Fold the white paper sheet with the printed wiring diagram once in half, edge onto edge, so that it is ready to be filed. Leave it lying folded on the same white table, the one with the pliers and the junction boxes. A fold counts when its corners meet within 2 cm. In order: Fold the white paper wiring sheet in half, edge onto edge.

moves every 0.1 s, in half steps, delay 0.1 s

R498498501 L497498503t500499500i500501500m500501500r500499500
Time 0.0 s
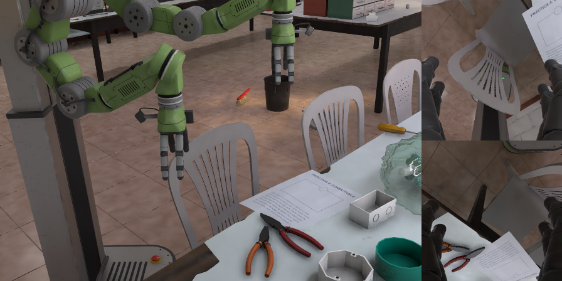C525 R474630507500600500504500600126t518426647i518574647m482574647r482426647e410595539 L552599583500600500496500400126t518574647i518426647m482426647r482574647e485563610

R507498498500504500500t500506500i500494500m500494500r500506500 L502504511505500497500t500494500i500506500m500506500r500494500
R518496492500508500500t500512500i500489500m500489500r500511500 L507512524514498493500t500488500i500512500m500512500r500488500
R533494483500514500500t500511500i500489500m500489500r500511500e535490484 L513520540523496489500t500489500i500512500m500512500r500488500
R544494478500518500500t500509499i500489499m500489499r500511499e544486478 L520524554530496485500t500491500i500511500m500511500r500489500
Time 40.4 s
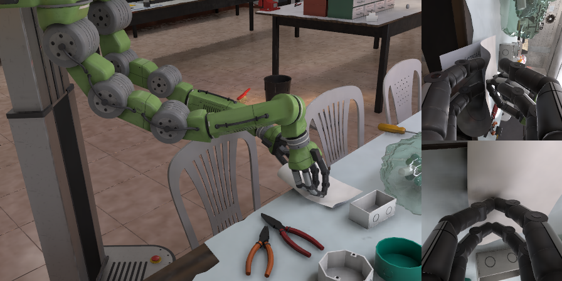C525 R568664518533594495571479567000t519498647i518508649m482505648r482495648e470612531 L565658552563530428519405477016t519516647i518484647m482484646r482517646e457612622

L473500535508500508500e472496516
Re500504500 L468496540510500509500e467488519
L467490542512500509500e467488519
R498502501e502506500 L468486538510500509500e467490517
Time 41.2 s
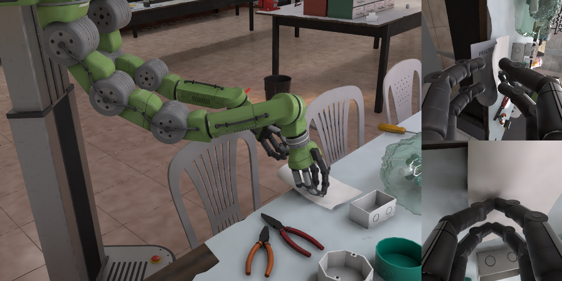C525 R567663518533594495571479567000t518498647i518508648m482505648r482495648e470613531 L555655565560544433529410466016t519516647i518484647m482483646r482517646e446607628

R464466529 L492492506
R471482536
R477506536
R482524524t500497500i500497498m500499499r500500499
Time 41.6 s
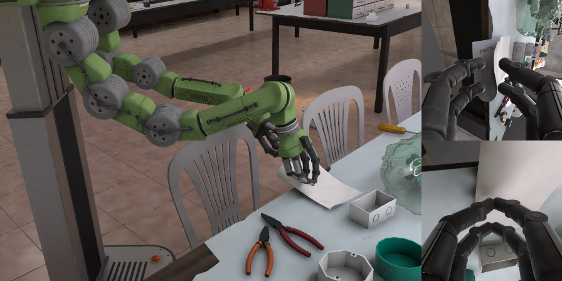C525 R561656523534594494571478567000t519498647i518508648m482505648r482495648e465616533 L553654567559546434530411465016t519516647i518484647m482483646r482517646e444606629

R483534510m500500499
R486532499t500511494i500482491m500484491r500517491
R491524496t500519491i500475486m500475486r500526486
R495514497t500520490i500474485m500474485r500527485
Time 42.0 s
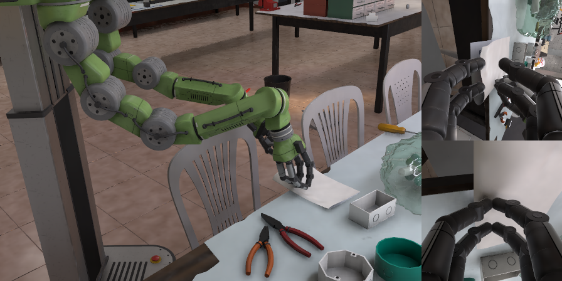C525 R558662526533594494571479567000t519495647i518507648m482506647r482494647e461619535 L554654567559546434530411465016t519516647i518484647m482483646r482517646e444606629

R496508499
Rt500518491i500473485m500473486
hold
hold
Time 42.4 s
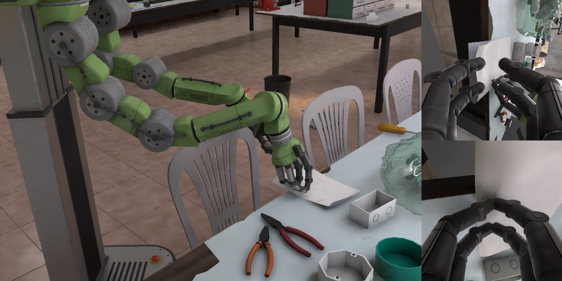C525 R557664525533594494571479567000t518498646i518508648m482505647r482495647e461620534 L553654567559546434530411465016t519516647i518484647m482483646r482516646e444606629

Ri500472485m500474485r500526485
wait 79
R503504497
R508504494
R513504487
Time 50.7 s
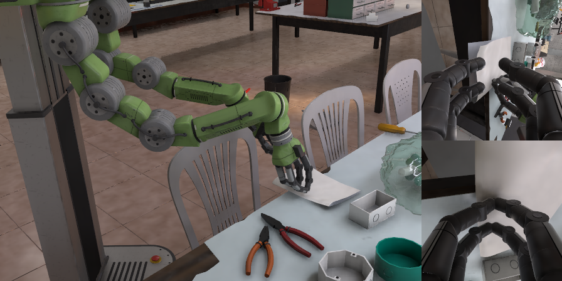C525 R558664525533594495571479567000t519499646i518508648m482505648r482495647e461620534 L553654567559546434530411465016t519516647i518484647m482483646r482516646e444606629

R516504483
R517504481
R516504483
R514504485
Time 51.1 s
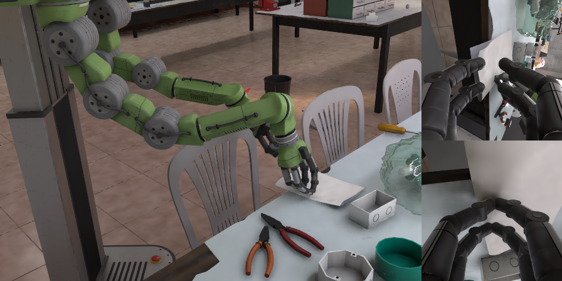C525 R561664522533594495571479567000t519499646i518509648m482505648r482495647e464618533 L554654567559546434530411465016t519516647i518484647m482483646r482516646e444606629

R511504488
R509504490
R506504491
hold
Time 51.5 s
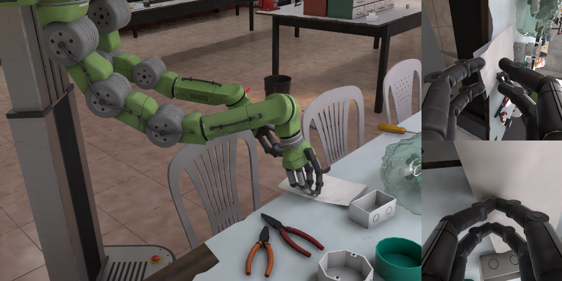C525 R564664519533594495571479567000t519499646i518509648m482505648r482495647e467616532 L554654567559546434530411465016t519516647i518484647m482483646r482516646e444606629

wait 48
R498494500
R500484500
R510466511501500496500
R521454524503502495500
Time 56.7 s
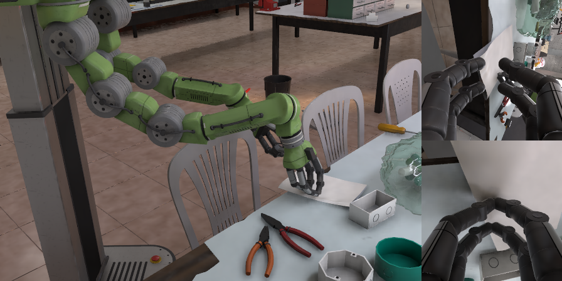C525 R564663519533594495571479567000t519499647i518508648m482505648r482495647e467615532 L554654567559546434530411465016t519516647i518484647m482483646r482516646e444606629

R536462539504502493500
R550480551506502491500
R554496556507502489500
R553502556507502489500t500497500i500496498m500500499r500500499
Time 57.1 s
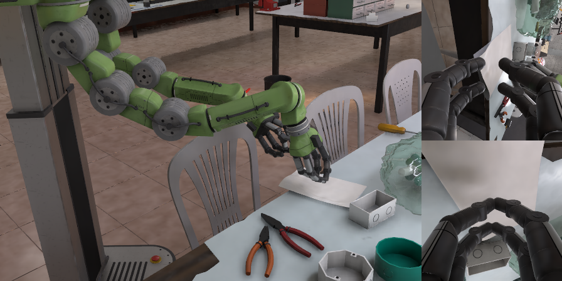C525 R570657525537593496571475566000t519499647i518508648m482505648r482495647e472611534 L553654567559546434530411465016t519516647i518484647m482483646r482517646e444606629

R543522545506502491500t500496499i500497498
R531536534506502491500t500496499m500500499r500500499
R514536518t500501499i500494498m500496498r500504498
R502524507t500504498i500492497m500493497r500507497
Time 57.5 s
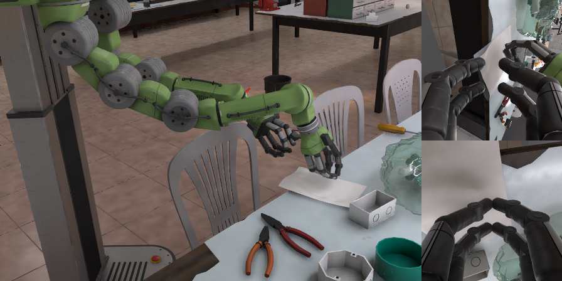C525 R581661535542591500571467563000t519494646i518508647m482507647r482493647e477607537 L554654567559546434530411465016t519516647i518484647m482483646r482516646e444606629

R498514501t500510496i500485493m500486493r500514493
R496508499t500504498i500493497m500494497r500506497
R501504496t500513496i500485493m500485493r500516493
R506504491t500518493i500477488m500477488r500524488
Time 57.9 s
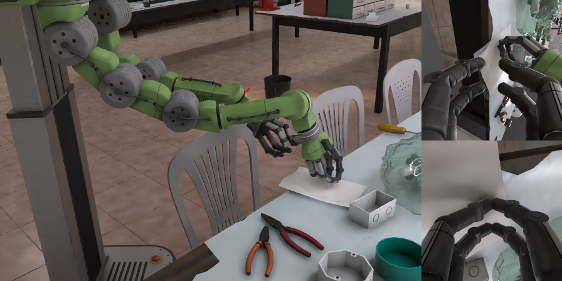C525 R582664536544590501570466562000t519495646i518506647m482506647r482494647e477607537 L553654567559546434530411465016t519516647i518484647m482483646r482517646e444606629

R514504485t500519491i500474485m500474486r500527486
R517504481i500473485r500526486
R515502481t500517491i500472485m500474486r500526486
R510502486
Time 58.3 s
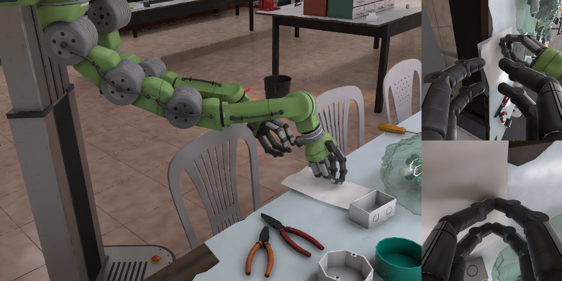C525 R584664534544590501570465562000t519498646i518508648m482505647r482495647e480604536 L553654567559546434530411465016t519516647i518484647m482483646r482517646e444606629

R507502489
R504502491r500526485
R501502494
hold
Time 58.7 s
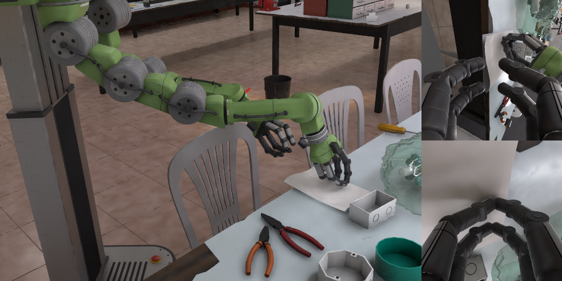C525 R587664532544590501570465562000t519499646i518509648m482505647r482495647e482601535 L553654567559546434530411465016t519516647i518484647m482483646r482516646e444606629

R498502500
hold
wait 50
R496494501
R494482501
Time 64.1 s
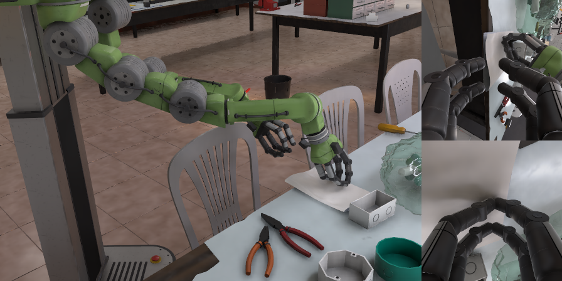C525 R587664531544590501570465562000t519499646i518508648m482505647r482495647e483600535 L554654567559546434530411465016t519516647i518484647m482483646r482516646e444606629

R482462498498500501500
R466448496497498503500
R442458494494498507500
R424474492493498511500
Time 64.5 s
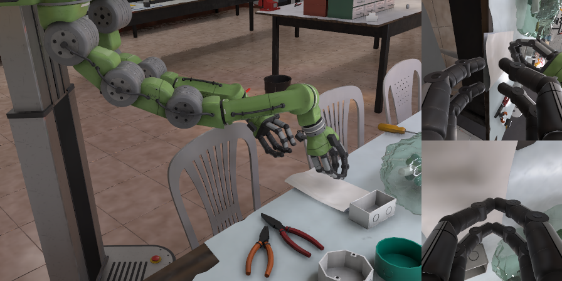C525 R583657531542591500570467563000t519498646i518508648m482505647r482495647e480604535 L554654567559546434530411465016t519516647i518484647m482483646r482516646e444606629

R416490490493498513500t500497500i500496498m500499499r500500499
R418498491493498511500t500496500i500497498m500500499r500499499
R428518491494498509500
R443534490494498509500t500502498i500494497m500495497r500505497
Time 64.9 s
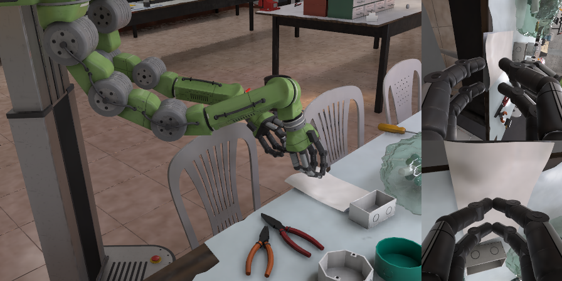C525 R568655529537593496571474566000t519495647i518508648m482507647r482494647e469613535 L554654567559546434530411465016t519516647i518484647m482483646r482516646e444606629

R463538491t500504498i500493497m500493497r500507497
R481532493i500493497
R491524496
R493518496t500510497i500489496m500488496r500512496
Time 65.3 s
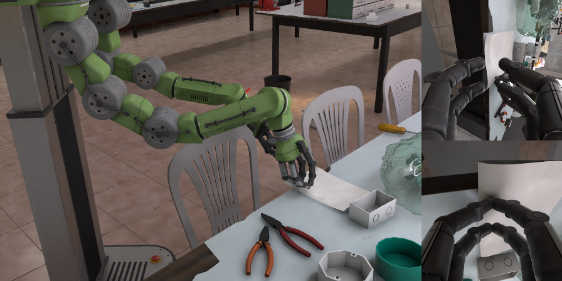C525 R560663527534594494571479567000t519495646i518507647m482506647r482494647e463618535 L554654567559546434530411465016t519516647i518484647m482483646r482517646e444606629

R494510499t500515495i500482492m500482492r500519492
R496506499t500513495i500483492r500518492
Rt500513494i500479490m500480490r500520490
R500506502t500514493i500477488m500478489r500522489
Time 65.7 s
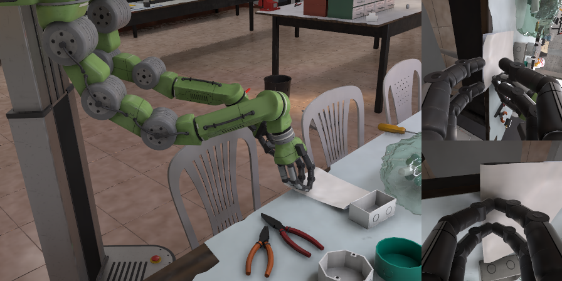C525 R559664526534594494571479567000t519498646i518508648m482506647r482495647e462619535 L553654567559546434530411465016t519516647i518484647m482483646r482516646e444606629

Rt500516492i500474486m500476487r500525487
Rt500518491i500472484m500474485r500527485
Ri500472485
R498502501
R498488501
R498468500
R489448493t500515492i500475487m500477488r500523487
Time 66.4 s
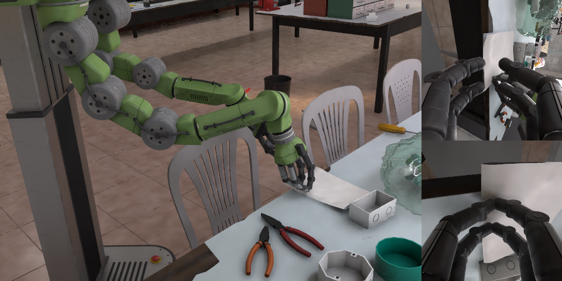C525 R559664526533594494571479567000t519499647i518509648m482505647r482495647e463619535 L554654567559546434530411465016t519516647i518484647m482483646r482517646e444606629

R477440484t500513493i500477488m500479489r500521489
R463444475t500515492i500475487m500477488r500523488
R455450467t500516491i500472485m500474486r500525486
R450458461t500497500i500495498m500498499r500501499
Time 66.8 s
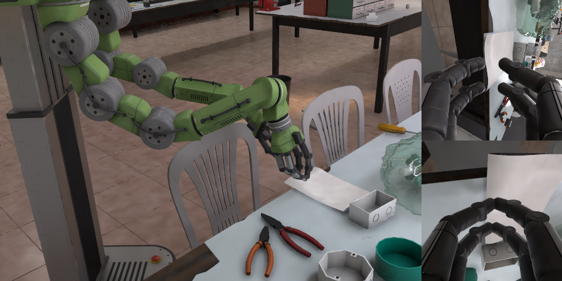C525 R556653524534594494571478567000t519499647i518509648m482506647r482495647e461618534 L554654567559546434530411465016t519516647i518484647m482483646r482516646e444606629

R450462461
R457468465
R465474473t500505498i500489496m500491496r500509496
R472480479t500504498i500493497m500494497r500506497
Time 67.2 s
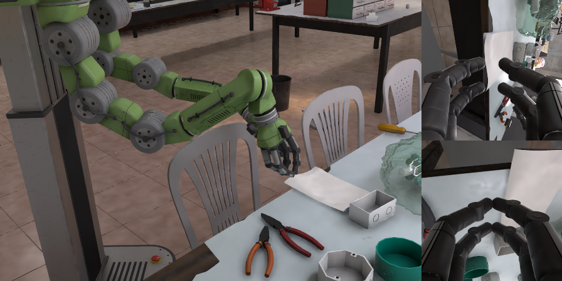C525 R546645516534594494571478567000t519495647i518508648m482506648r482493648e456619531 L554654567559546434530411465016t519516647i518484647m482483646r482517646e444606629

R479486485
R488492491m500495498r500505498
R494496499i500493497m500494497r500506497
hold
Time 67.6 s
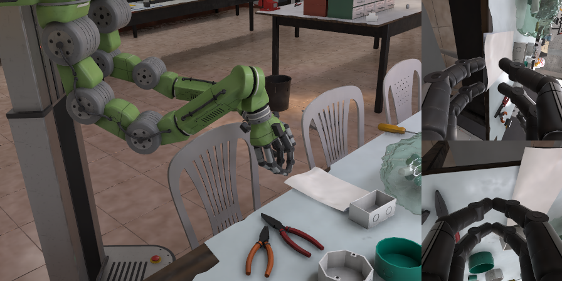C525 R542642512534594494571478567000t519495647i518507648m482506647r482494647e454619530 L554654567559546434530411465016t519516647i518484647m482483646r482517646e444606629

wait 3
R498498500
Rt500503498
hold
hold
R497492497t500501499i500496498m500497498r500503498
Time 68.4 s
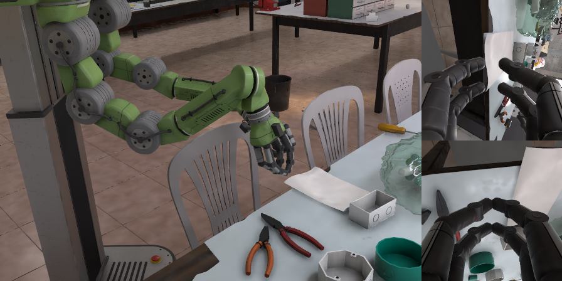C525 R542642512533594494571479567000t519495646i518507648m482506647r482494647e454619530 L554654567559546434530411465016t519516647i518484647m482483646r482517646e444606629

R491484494t500493500i500505499m500506499r500494499
R485476492t500484500i500515500m500516500r500485500
R483474492t500482500i500518500m500518500r500482500
R486474490t500488500i500514500
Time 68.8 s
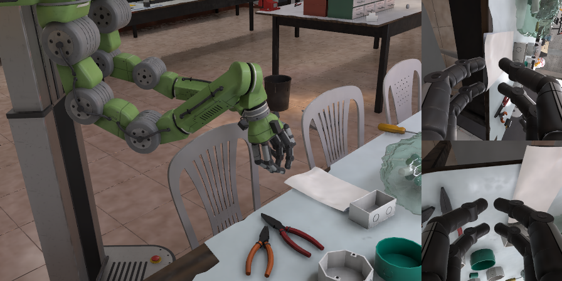C525 R540639511534594494571479567014t519484646i518514647m482514646r482486646e453618529 L554654567559546434530411465016t519516647i518484647m482483646r482517646e444606629

R488480491m500507500r500493500
R491484496i500502500m500502500
R493488496
hold
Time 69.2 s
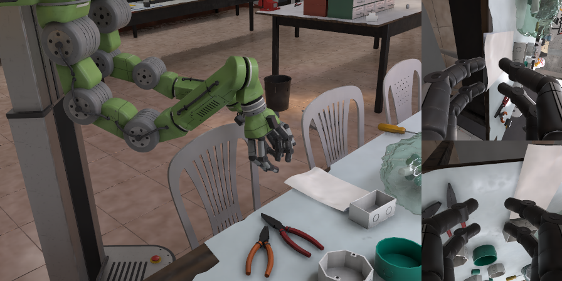C525 R538635509534594494571479567032t519476646i518524647m482524646r482476647e453617528 L554654567559546434530411465016t519516647i518484647m482483646r482517646e444606629

Rr500501500
Rt500501500i500499500m500499500
hold
hold
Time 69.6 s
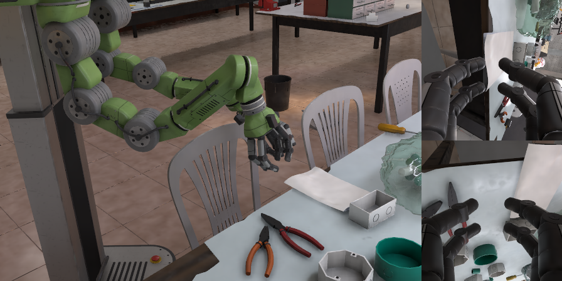C525 R538635509533594494571479567031t519476646i518524647m482524646r482477647e453616528 L554654567559546434530411465016t519516647i518484647m482483646r482517646e444606629

hold
hold
hold
hold
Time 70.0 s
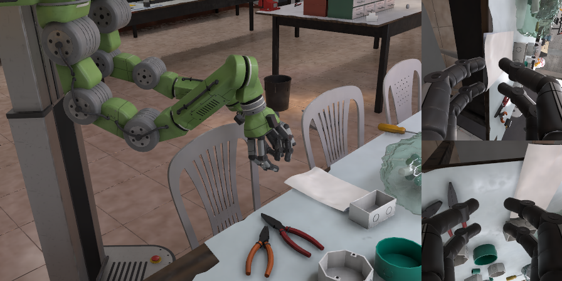C525 R538635509533594494571479567030t519477646i518523647m482523646r482477646e453616528 L554654567559546434530411465016t519516647i518484647m482483646r482517646e444606629

done
